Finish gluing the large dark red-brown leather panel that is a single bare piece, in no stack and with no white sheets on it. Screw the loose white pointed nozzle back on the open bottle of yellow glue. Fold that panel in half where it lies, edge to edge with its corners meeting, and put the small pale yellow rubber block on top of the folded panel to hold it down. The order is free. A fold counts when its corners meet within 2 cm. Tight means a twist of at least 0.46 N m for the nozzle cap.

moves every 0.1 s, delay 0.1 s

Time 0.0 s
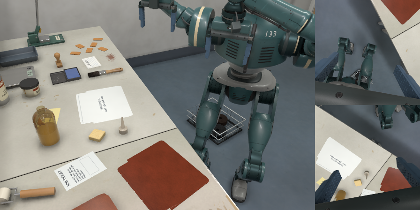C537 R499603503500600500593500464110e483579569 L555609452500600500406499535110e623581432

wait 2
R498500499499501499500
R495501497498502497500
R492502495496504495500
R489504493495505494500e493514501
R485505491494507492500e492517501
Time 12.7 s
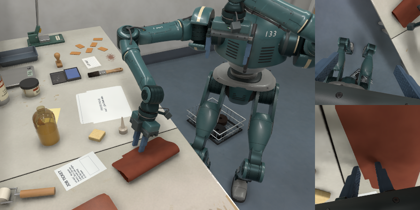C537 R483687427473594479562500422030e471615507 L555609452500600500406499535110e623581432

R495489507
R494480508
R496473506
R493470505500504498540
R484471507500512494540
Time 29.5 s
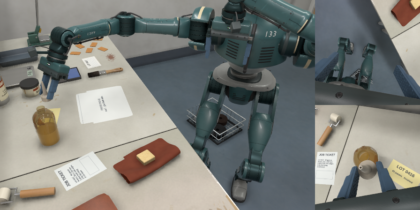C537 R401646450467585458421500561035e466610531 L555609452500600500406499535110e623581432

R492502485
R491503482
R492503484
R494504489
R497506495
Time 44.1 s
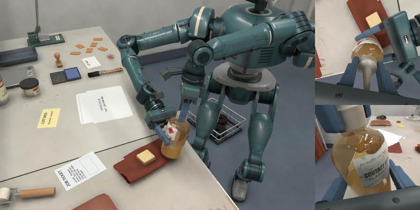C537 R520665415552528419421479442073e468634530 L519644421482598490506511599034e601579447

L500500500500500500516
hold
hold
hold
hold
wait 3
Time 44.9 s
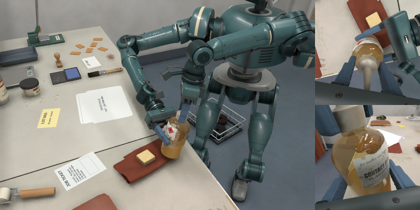C537 R519665415552528419421479442073e468634530 L519644421482598490506511599050e601579447

hold
hold
L500499500500500500470
hold
hold
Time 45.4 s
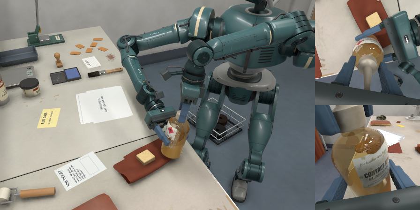C537 R519665415552528419421479442073e468634530 L519644421482598490506511599036e601579447

hold
hold
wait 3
L500500500500500500516
hold
hold
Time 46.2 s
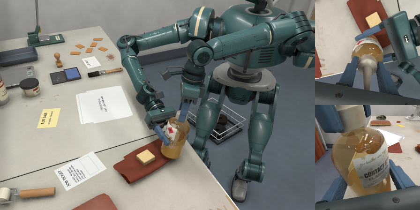C537 R519665415552528419421479442073e468634530 L519644421482598490506511599045e601579447

hold
hold
hold
L500500500500500500470
hold
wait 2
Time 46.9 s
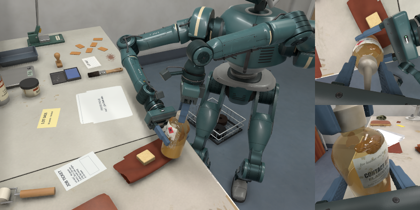C537 R519665415552528419421479442073e468634530 L519644421482598490506511599036e601579448

hold
hold
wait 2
L500500500499500500516
hold
hold
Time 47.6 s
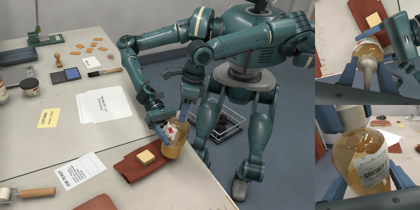C537 R519665415552528419421479442073e468634530 L519644421482598489506512599047e601579448

hold
L500500500500500500470
hold
hold
hold
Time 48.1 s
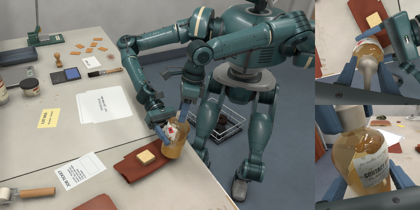C537 R519665415552528419421479442073e468634530 L519644421482598489506512599035e601579448

hold
hold
hold
hold
L500499500500500500516
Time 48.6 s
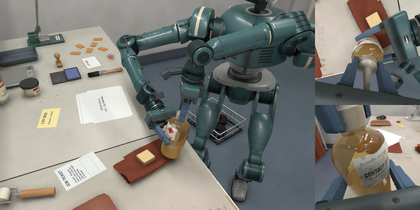C537 R519665415552528419421479442073e468634530 L519644421482598489506512599034e601579448

hold
hold
hold
L500500501500500500470
hold
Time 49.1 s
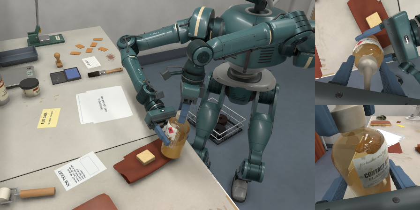C537 R519665415552528419421479442073e468634530 L519644421482598490506512599050e601579448

L500500500
hold
hold
hold
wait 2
L501500500496522498500e503505493
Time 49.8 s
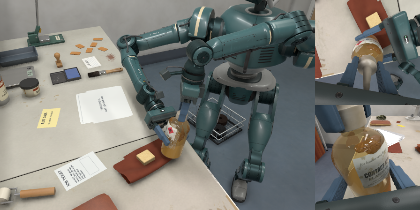C537 R519665415552528419421479442073e468634530 L519644421482598490506512599034e601579448

L501500500492544495500
L501501499490551494500
L500500499490551494500
L501500500490552494500
L501500499490552494500
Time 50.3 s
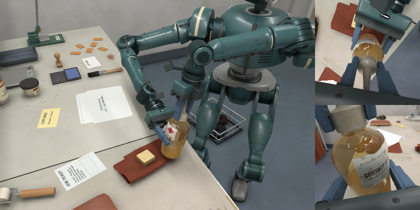C537 R519665415552528419421480442073e468634530 L519644421481598490583522551034e603583443

L501500499490552493500
L501500499490552493500
L501501499490551493500
L501501499490551493500
L501500499489552493500
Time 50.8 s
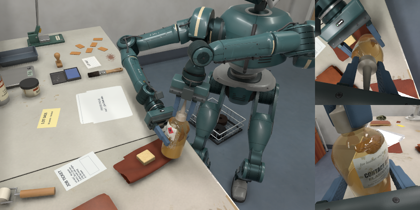C537 R519665415552527419421481442073e468634530 L519644421481598491592515463034e604586441

L501501500489552493500
L501501500489551493500
L500500499489552493500
L500500499489552493500
L500500499489552494500
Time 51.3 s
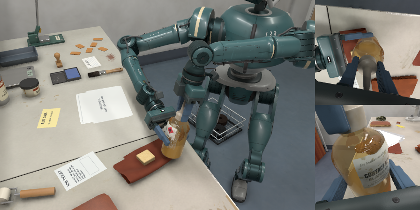C537 R519665415552527419421480442073e468635530 L519644421481598491518494402034e604589439

L500501500489552494500
L500500500489552494500
L500500500489552494500
L500500500489553494500
L500500499489552495500
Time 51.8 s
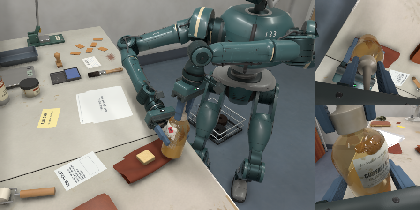C537 R520665415552527419421479442073e468634530 L520644421482598491421480443034e604592438

L499500500489552495500
L500500500489552495500e500499499
L500500500490553494500
R499500500501500499500 L500499500490552494500
L500499500490552495500
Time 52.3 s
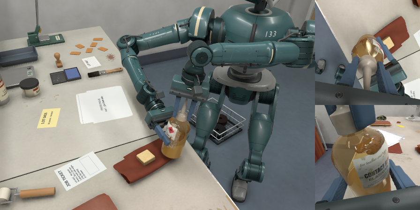C537 R520665415552528419421479442073e468634530 L519644421482598490409488539034e604593438

L500499500490552495500
R499499500 L500499500491548495500
L501499500494530497500
L501499500498511499500
hold
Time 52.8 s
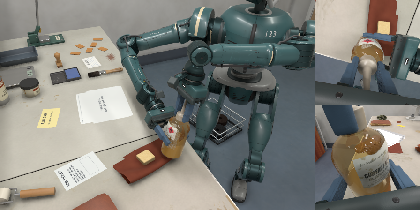C537 R520665415552528419422479442073e468633530 L519644421482598489454501589034e604595437

hold
L501500500500499500516
hold
hold
hold
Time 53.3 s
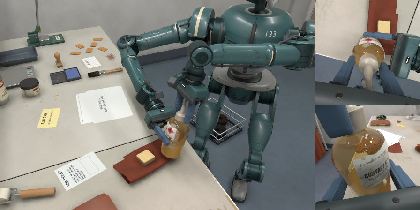C537 R519665415552528419421480442073e468634530 L519644421482598489453501588050e604595437

L500499500501496500500
L500499500504478502500
L500500500508458505500
L500500501509449506500
L500500500510448506500
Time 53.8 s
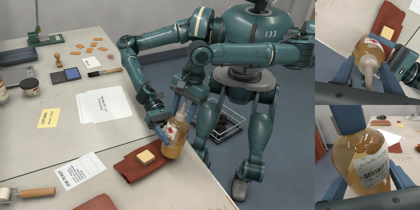C537 R519665415552528419421480442073e468634530 L519644421482598489415490552050e604594437

L500500501510448506500
L500500500510447506500e500494502
L500500500509448506500
L500500500509448505500
L500500500510449506500
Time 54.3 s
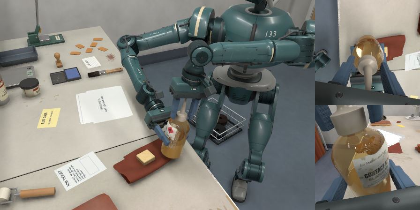C537 R519665415552528419421480442073e468634530 L519644421482598489413479454050e604592438

L500499500510448506500
L500500500510448506500
L500500500509448506500
L500500501509448505500
L500499501510448505500
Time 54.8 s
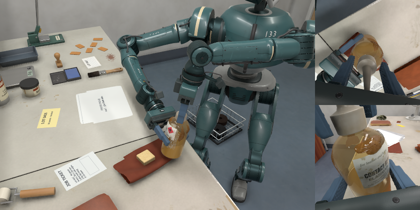C537 R519665415552528419421480442073e468634530 L519644421482598490494488401050e604590439

L500500500510447506500
L500500499509448506500e501492504
L500500500509448506500
L500499501509448506500
L501499500510448506500
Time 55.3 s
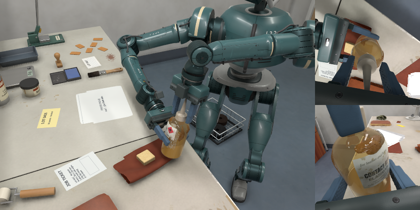C537 R519665415552528419421480442073e468634530 L519644421482598489581509442050e603587441

L500500500510448506500
L500500500510448506500
L500500500509451505500
L500499500505470503500
L500500500502490501500
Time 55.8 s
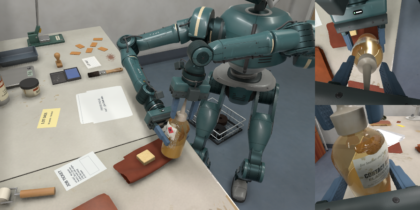C537 R519665415552528419421480442073e468634530 L519644421482598489595520525050e603585442

hold
L500500500500501500470
hold
L500500500500500500500
hold
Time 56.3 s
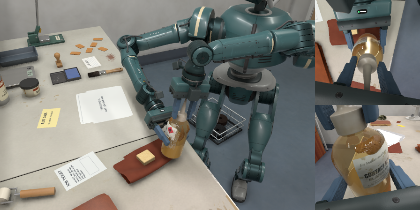C537 R519665415552528419421480442073e468634530 L519644421482598490594520526035e603585442

hold
hold
L500500501499504499500
L500500501496522497500
L501500501492542495500
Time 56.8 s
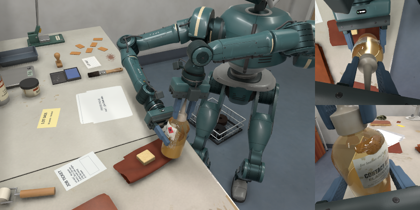C537 R519665415552527419421480442073e468634530 L519644421482598490597519512035e603585442

L501500500491551494500
L501500500491552494500
L501501500491551494500
L501500500490551494500
L501500500490552494500
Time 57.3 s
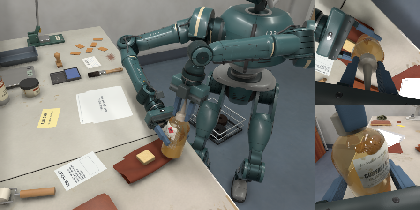C537 R520665415552528419421480442073e468634530 L519644421481598490571506430035e604588440

L501500500490552493500
R499500500 L501500499490552493500
L501500499490552493500e499501501
L502500499490552493500
L502500499489552494500
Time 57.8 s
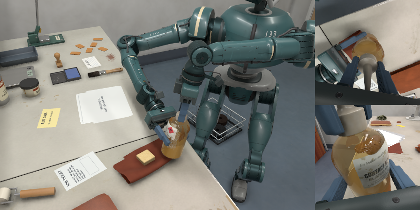C537 R520665415552527419421480442073e468634530 L519644421481598490469485406035e604590439

L502500499489552494500
L501500499489552493500
L501500499489552493500
L501500499490551494500
R499500501500500500500 L501499498490552494500
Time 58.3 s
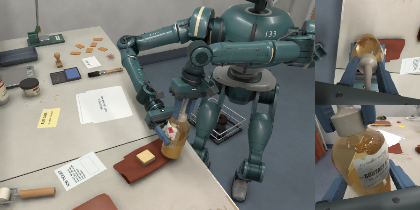C537 R520665415552528419421479442073e468634530 L519644421482598490404480479035e604593438

L501499498489552494500
L501499499489552494500
R501500501 L501499500490550494500
L501499500494533495500
hold
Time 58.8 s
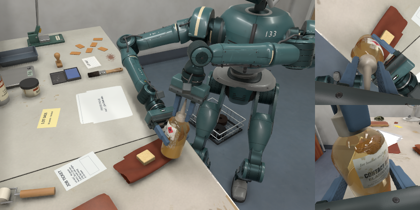C537 R519665415550527418420479444072e468633530 L519644421481598489418490557035e604594437

L501500501499505499500
hold
hold
L501499501500503499525
hold
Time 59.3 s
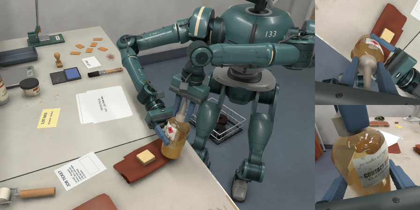C537 R519665415551527418421479443073e468634530 L519644421482598490421492561040e604594437

hold
hold
hold
hold
L501499500
L502491501
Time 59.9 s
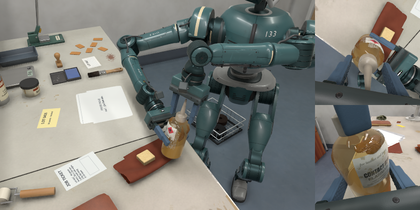C537 R519665415552527419421479442073e468634530 L519644421482598490422492562060e604594437

L504480502
L507470504
L510464506500500500540
L519467511500500500540
R498499501 L527473516500500500540e528477492
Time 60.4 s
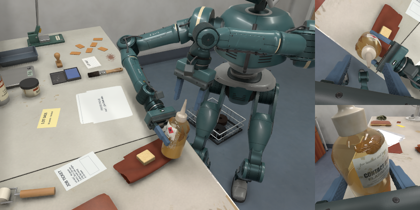C537 R519665415552527419421479442073e468634530 L525628424482598490422492562073e609586437

R489495502500503500500 L532482517500499500537
R478490504501506499500 L532489518
R466485507502508499500 L526494515
R456482508501510498500 L518497511
R451484509501511498500 L509499506
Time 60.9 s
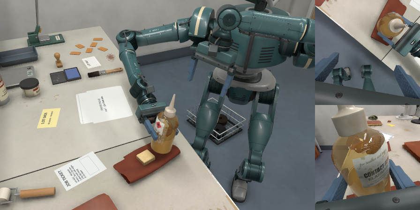C537 R505659417543528414414482451073e467628537 L540622432482598489422492562110e624578433

R449489510502511498500
R448493510501511498500
R448497510501512498500
R448499510501512498500
R447499510500512498500
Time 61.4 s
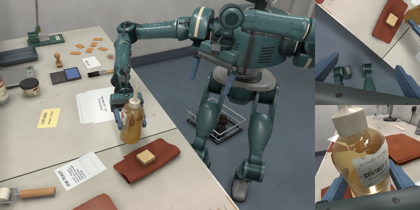C537 R476656422524530408405487471073e467624547 L540622433482598489422492562110e624578432

R447499511500511498500
R447499511500511498500
R447499511500512498500
R448499511500512498500
R448498511499512498500
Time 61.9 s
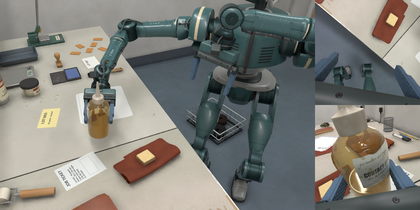C537 R446656428505529405401491492073e467623550 L540622433482598489422492562110e624578432

R447499511499512498500e499499497
R448501511499511497500
R448501512498511497500
R449507512499512498500
R448510511499512498500
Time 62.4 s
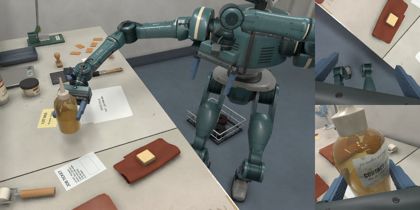C537 R417658434485528405401496514073e467626547 L540622433482598489422492562110e624578432

R451514511498512498500
R456518510498511498500
R469523508499508499500
R482524504499505500500
R492525502
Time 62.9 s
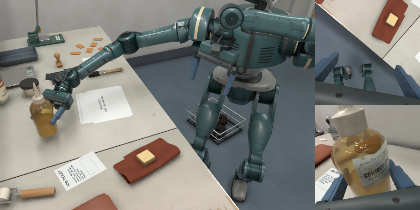C537 R397668438471526408405500530073e468635536 L540622433482598489422492562110e624578432

R498522500
R500517500
R500513500
R500507500
hold
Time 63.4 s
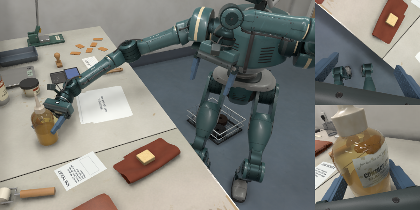C537 R396677438470526408405500531073e470640532 L540622433482598489422492562110e624578432

hold
R501501500500500500538
hold
hold
hold
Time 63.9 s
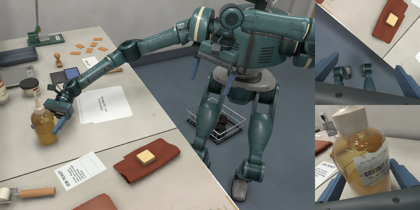C537 R396677438470526408405500531092e470640532 L540622433482598489422492562110e624578432

hold
hold
hold
hold
R501498505
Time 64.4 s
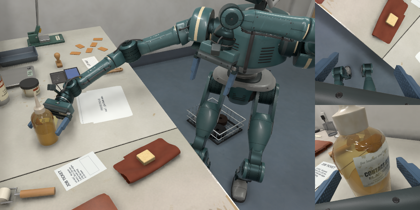C537 R396677438470526408405500531110e470640532 L540622433482598489422492562110e624578432

R504494514
R508490523
R511486528
R510479528
R509469524
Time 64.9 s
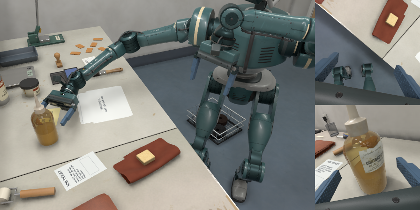C537 R400671450470526408405500531110e469632550 L540622433482598490422492562110e624578432

R508463518500499500500
R507459515
R506463512
R504472508
R502483505
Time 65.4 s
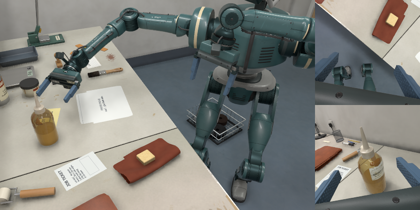C537 R403651459470526408405500531110e469611559 L540622433482598489422492562110e624578432

hold
hold
hold
R500500500
hold
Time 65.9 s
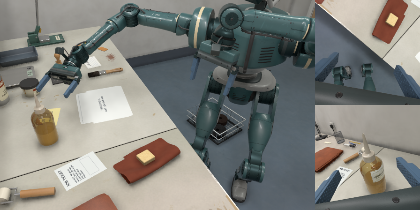C537 R403649459470525408405500531110e470610560 L540622433482598489422492562110e624578432

hold
hold
hold
hold
hold
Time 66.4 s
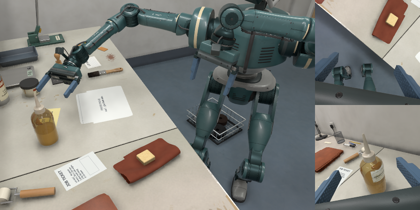C537 R403649459470525408405500531110e470610560 L540622433482598489422492562110e624578432

done
